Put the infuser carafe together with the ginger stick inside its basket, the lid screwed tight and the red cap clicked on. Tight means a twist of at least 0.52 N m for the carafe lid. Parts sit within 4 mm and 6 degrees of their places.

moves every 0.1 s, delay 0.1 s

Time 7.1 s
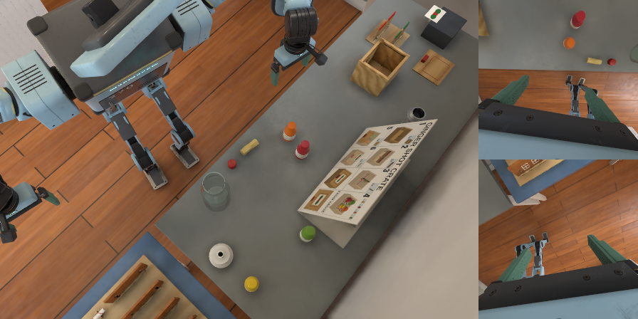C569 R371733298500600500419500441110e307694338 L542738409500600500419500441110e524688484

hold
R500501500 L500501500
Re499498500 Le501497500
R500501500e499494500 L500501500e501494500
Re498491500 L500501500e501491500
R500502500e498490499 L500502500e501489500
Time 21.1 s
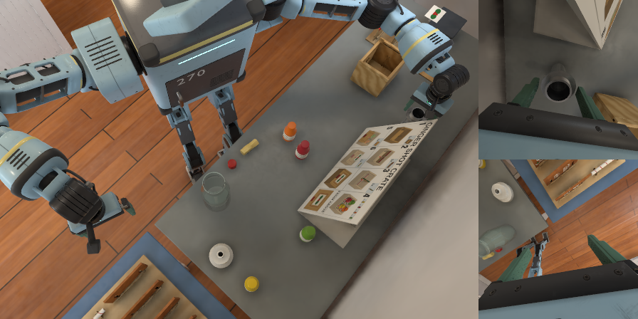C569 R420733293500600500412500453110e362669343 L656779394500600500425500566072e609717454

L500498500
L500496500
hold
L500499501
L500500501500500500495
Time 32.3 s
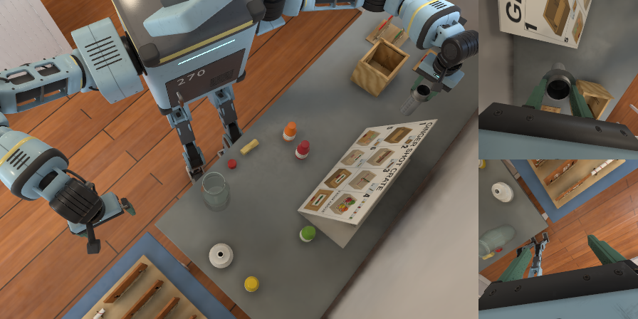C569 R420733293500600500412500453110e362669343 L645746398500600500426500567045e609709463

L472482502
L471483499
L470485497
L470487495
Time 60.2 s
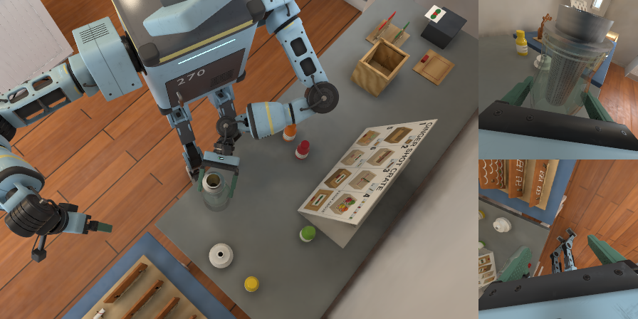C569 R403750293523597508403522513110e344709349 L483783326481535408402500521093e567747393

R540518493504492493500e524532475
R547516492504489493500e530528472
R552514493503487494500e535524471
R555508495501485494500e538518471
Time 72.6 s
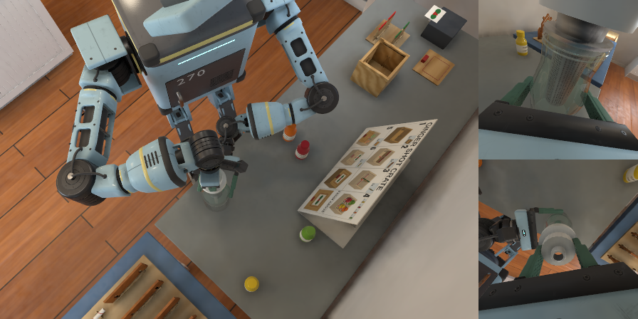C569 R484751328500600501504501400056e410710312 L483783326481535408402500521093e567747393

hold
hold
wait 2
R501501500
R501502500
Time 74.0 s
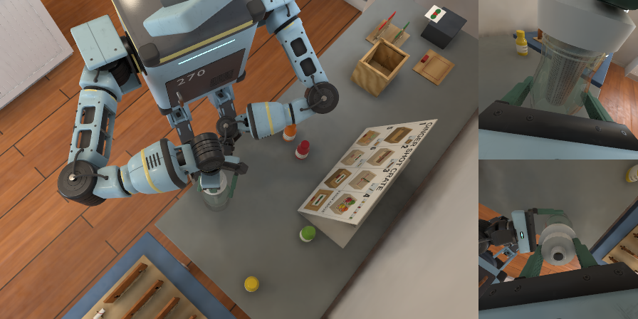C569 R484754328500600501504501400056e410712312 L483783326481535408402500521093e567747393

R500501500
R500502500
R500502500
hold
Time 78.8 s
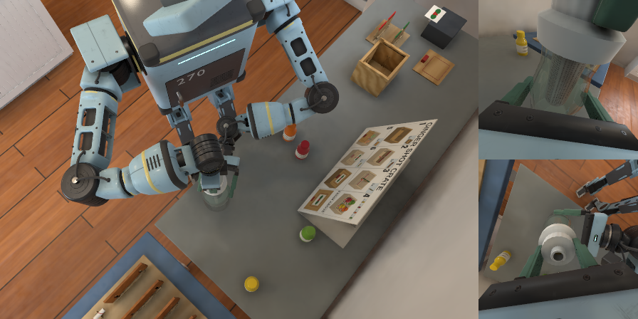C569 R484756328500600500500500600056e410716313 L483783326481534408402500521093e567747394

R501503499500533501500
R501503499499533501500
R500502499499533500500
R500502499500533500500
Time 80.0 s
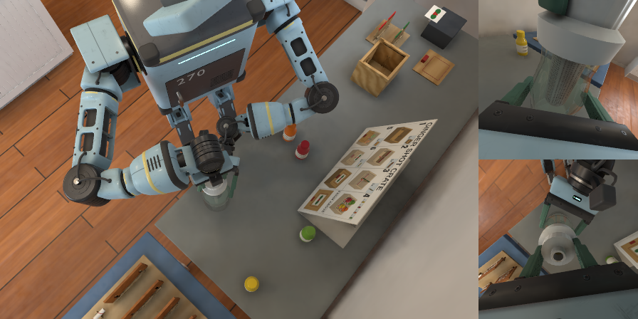C569 R484756328500600501591500540056e410718313 L483783325480535408402499521093e567747393

R500503499500512500500
R500503499500512500500
R500503499500512500500
R500502499500512500500
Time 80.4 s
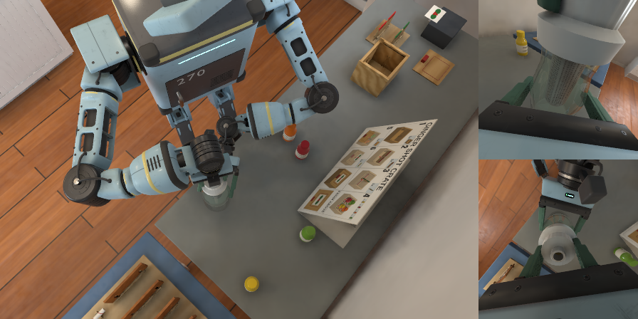C569 R484756328500600501597500524056e410718313 L483783325481535408402500521093e567747393

R500502499500512500500 L500500500
R500503499500512500500
R500503499500512500500
R500503499500512500500
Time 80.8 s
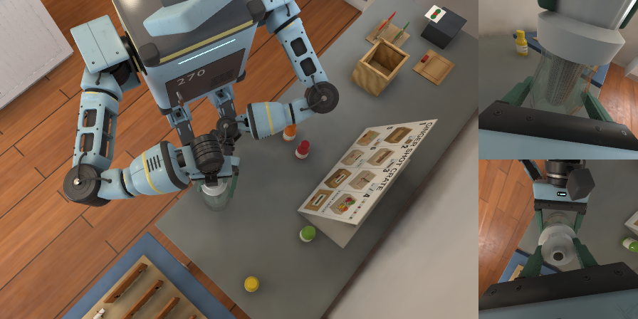C569 R484756328500600501600500507056e410718313 L483783325481535408402500521093e567747393

R500502499500512500500
R500502499500512500500
R500503499500512500500
R500503499500512500500
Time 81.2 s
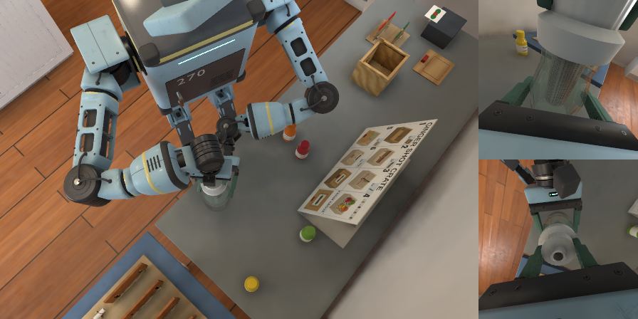C569 R484756328500600501599500489056e410718313 L483783325480535408402500521093e567747393

R500502499500512500500
R500502499500512500500
R500502499500512500500
R500503499500512500500
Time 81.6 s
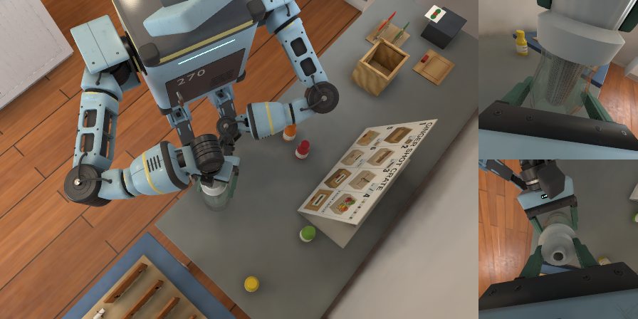C569 R484756328500600501596500472056e410719313 L483783325480535408402500521093e567747393

R500503499500512500500
R500502499500513500500
R500502499500513500500
R500502499500512500500
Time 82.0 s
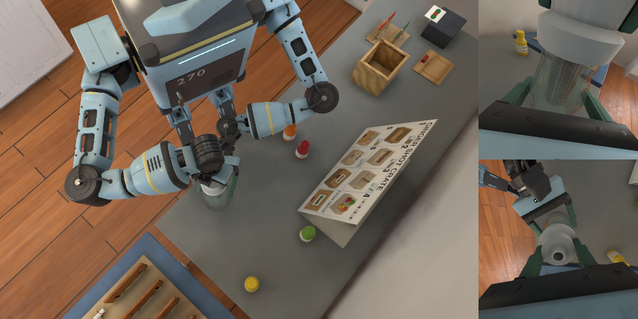C569 R484756328500600501590500455056e410719313 L483783325480535408402500521093e567747393

R500503499500512500500
R500503499500512500500
R500502499500512500500
R500502499500512500500
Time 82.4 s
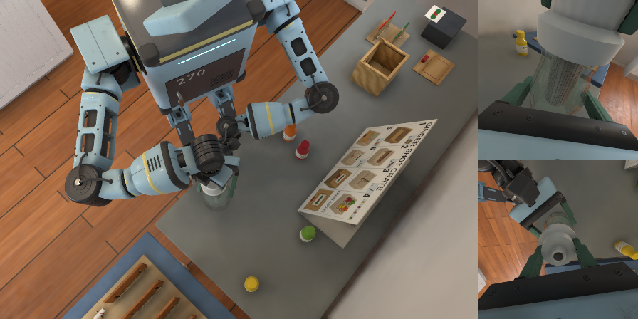C569 R484756328500600501580500441056e410719313 L483783325480535408402500521093e567747393

R500503499500512500500
R500503499500512500500
R500503499500512500500
R500503499500512500500
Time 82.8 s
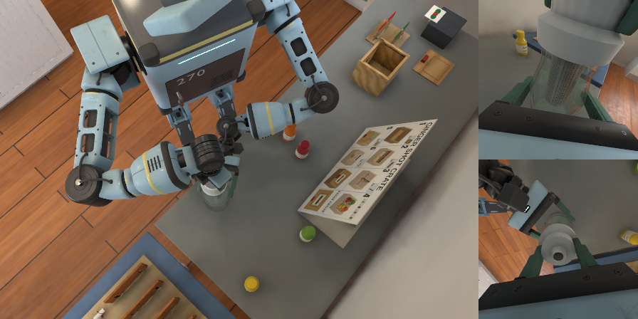C569 R484756328500600501569501428056e411719313 L483783325480535408402500521093e567747393

R500502499500509500500
hold
hold
R500500500500500500514
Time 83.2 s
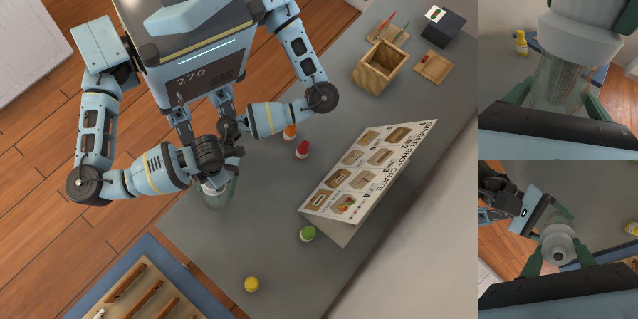C569 R484756328500600501562501421056e411720313 L483783325480535408402500521093e567747393

R500500500500500500512
hold
hold
R500501500500497500500
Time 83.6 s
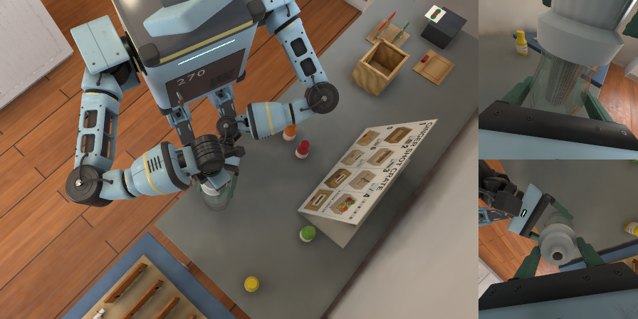C569 R484756328500600501562501421070e411720313 L483783325480534408402500521093e567747393

R500501500500486500500e497489499
R500501500500473500500
R500499500500459499500
R500501500500449500500
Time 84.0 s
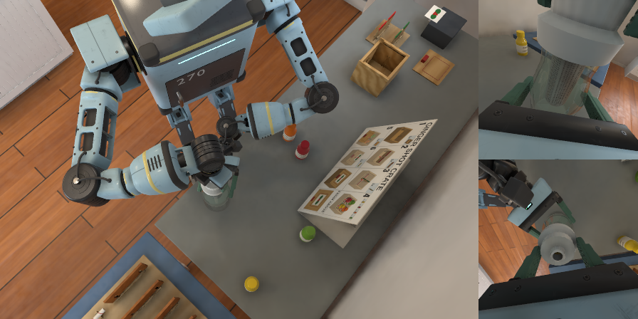C569 R484756328500600500582500443068e410717313 L483783325480534408402500521093e567747394

R500500500500446500500e499496499
R500500500500444500500
R500500500500444500500
R500500500500444500500
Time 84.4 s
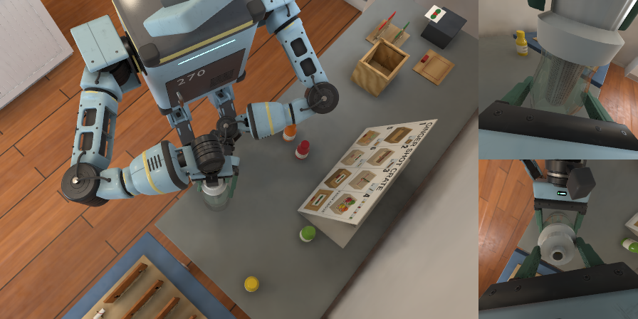C569 R484756328500600500598500521068e410716312 L483783325481534408402500521093e567747393

R500500500500445500500
R500500500500444500500
R500500500500444500500
R500501500500445500500
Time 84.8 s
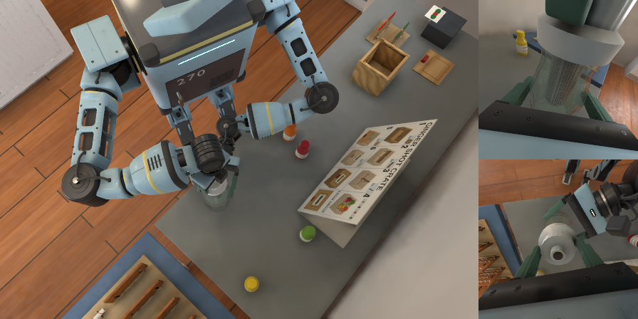C569 R484756328499600500550501587068e410716312 L483783325481534408402500521093e567747393

R500501500500445500500
R500500500501445500500e498496500
R500500500501444500500
R500500500500444500500
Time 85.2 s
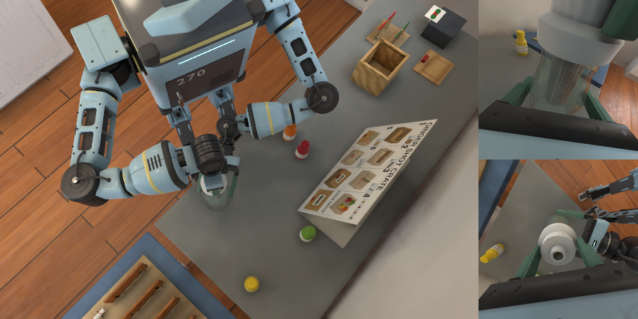C569 R484756328500600500470500595068e410715312 L483783325481534408402500521093e567747393

R500501500500444500500
R500500500500448500500
R500500500500459500500
R500500500500471500500
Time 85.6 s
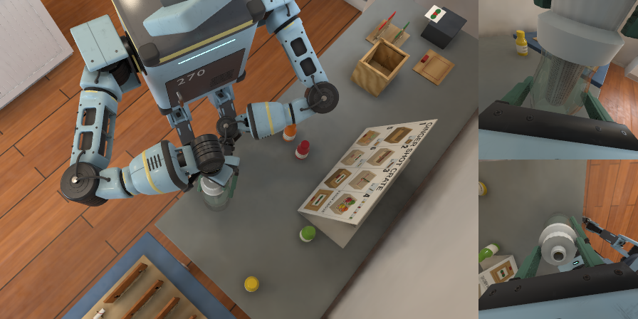C569 R484756328500600500411500545068e410715313 L483783325481534408402500521093e567747394

R500500500500485500500
hold
hold
R500500500500501500460
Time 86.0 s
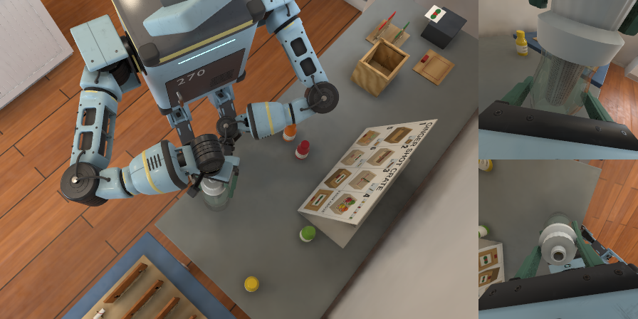C569 R484756328500600500404500527068e410715313 L483783325481534408402500521093e567747394

R500500500500500500460
R500500500500500500460
R500501500500500500490
R500501500500500500490
R500501500500500500490
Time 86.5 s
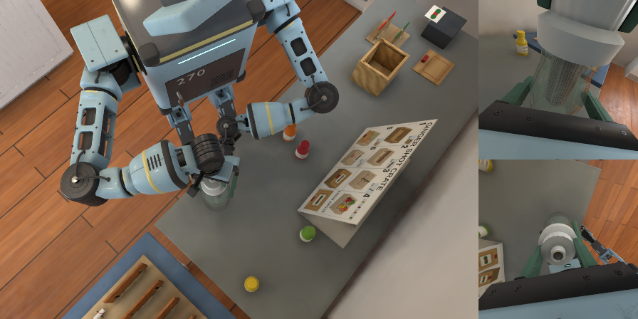C569 R484756328500600499404500527057e410715313 L483783325481534408402500520093e567747394

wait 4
R500501499500502500500
R500501499500505500500
R500502499500508500500
R500502500500511500500
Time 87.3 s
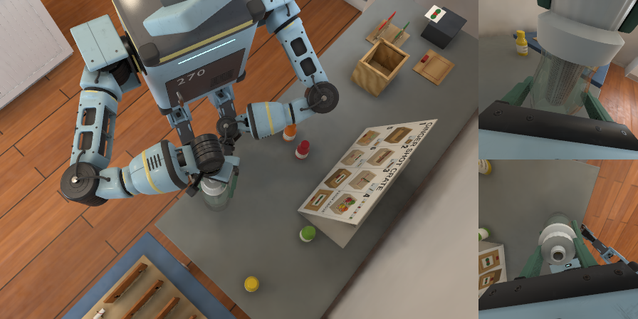C569 R484756328500600500405500532057e410715313 L483783325481534408402500521093e567747394

R500503500500513500500
R500503500500513500500
R500502499500513500500
R500502499500513500500
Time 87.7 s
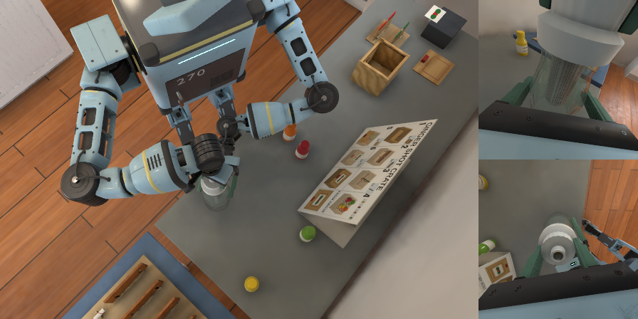C569 R484756328500600499412500548057e410715313 L483783326481534408402500521093e567747394

R500502499500513500500
R500503500500514500500
R500503500500514500500
R500502499500513500500
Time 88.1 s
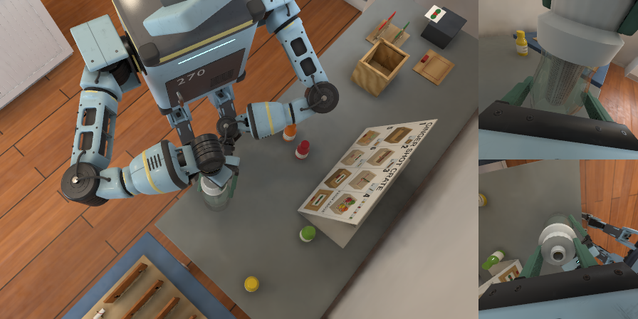C569 R484756328500600499423500564057e410716313 L483783325481534408402500521093e567747394

R500502499500513500500
R500502499500514500500
R500503500500513500500
R500503500500513500500
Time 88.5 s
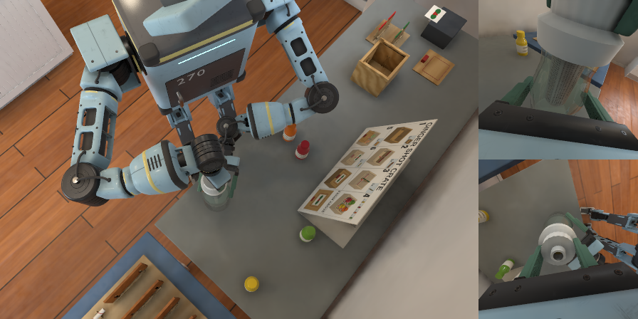C569 R484756328499600500437500578057e410716313 L483783325481534408402500521093e567747394

R500502500500513500500
R500502499500513500500
R500502499500514500500
R500503499500514500500
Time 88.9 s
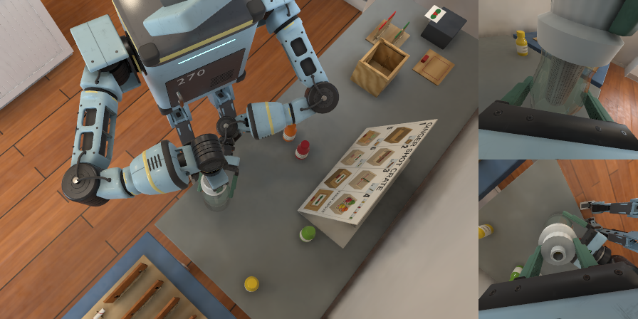C569 R484756328499600500453500588057e410716313 L483783325481534408402500521093e567747394

R500503500500513500500
R500502500500513500500
R500502499500513500500
R500503499500513500500
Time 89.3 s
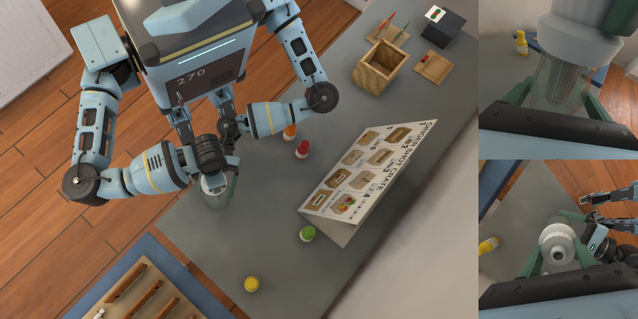C569 R484756328499600500470500595057e410716313 L483783325481534408402500521093e567747394

R500503500500514500500
R500502500500514500500
R500502499500513500500
R500502499500513500500
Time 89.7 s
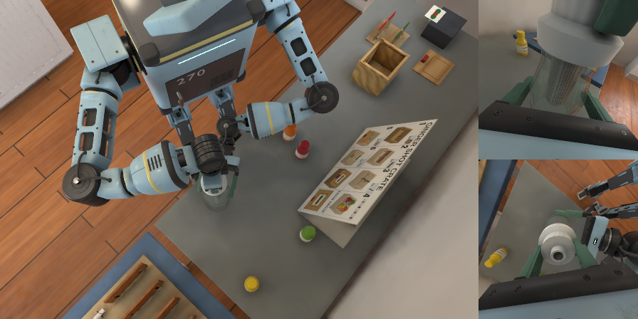C569 R484756328499600500489500599057e410717313 L483783325481534408402500521093e567747394

R500503499500513500500
R500503500500513500500
R500502500500514500500
R500502499500514500500
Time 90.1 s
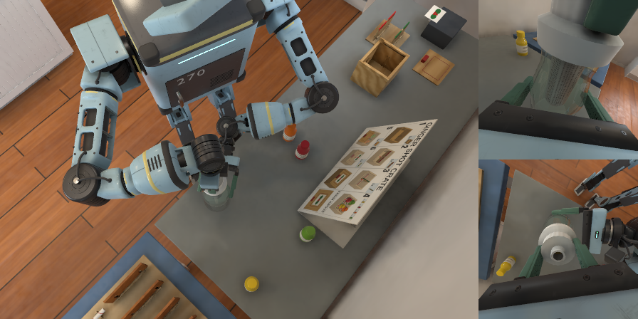C569 R484756328499600500508500600057e410717313 L483783325481534408402500521093e567747394

R500503499500513500500
R500503500500513500500
R500502500499513500500
R500502499500513500500
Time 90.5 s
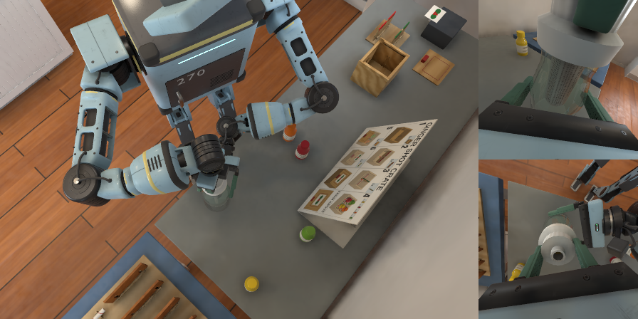C569 R484756328499600500527500596057e410717313 L483783326481534408402500521093e567747394

R500502499500513500500
R500503499499514500500
R500503500499514500500
R500502499500513500500
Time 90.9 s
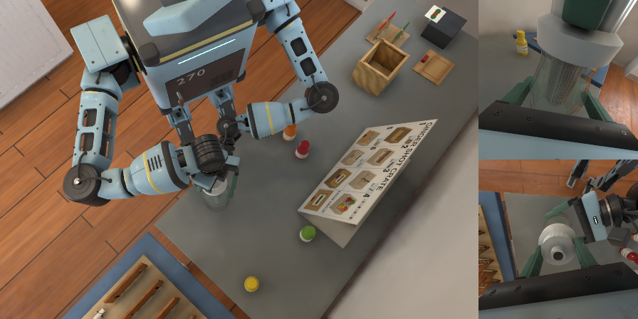C569 R484757328499600500545500589057e410717313 L483783326481534408402500521093e567747394

R500502499500513500500
R500503499500513500500
R500503500499513500500
R500502500499514500500
